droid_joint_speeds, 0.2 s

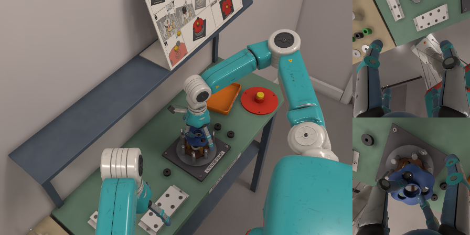R joints 71 93 -75 119 -83 77 -7, 376 -406 113, 0 1 -100, -67 -74 0, 28, tips 0 -20 122, 81 0 119, 0 22 122, -84 0 118. L joints 115 32 -74 81 -64 97 -15, 419 17 322, 0 0 -100, 0 -100 0, 126, tips 0 73 123, 73 0 123, 0 -73 123, -73 0 123. Torso joints 458. Camera 197 328 1100, 21 -61 -77, -96 -27 -5

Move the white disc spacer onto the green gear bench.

[-0.09, 0.61, 0.06, 0.16, 0.21, -0.04, -0.05, 0.89, 0.000, 0.000, 0.000, -0.016, 0.000, 0.008, 0.000, 0.000, 0.000, 0.010, 0.000, 0.005, 0.00, 0.00, 0.00, 0.00, 0.00, 0.00, 0.00, 0.00, 0.000, 0.000, 0.000, 0.000, 0.000, 0.000, 0.000, 0.000, 0.000, 0.000, 0.000, 0.000, 0.000]
